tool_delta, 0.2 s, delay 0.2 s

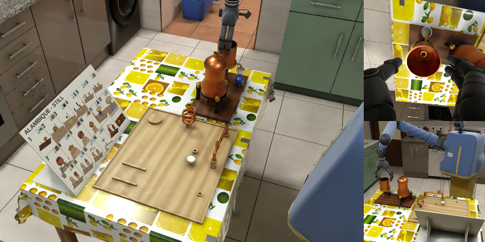R 209 812 1421, 0 100 0, -27 0 -96, 108, tips 0 -66 177, 15 64 178, -15 65 178. Base. Camera 1046, 0 67 74, 100 0 0

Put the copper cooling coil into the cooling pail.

R500500461500500500501t500500500i500500500m500500500
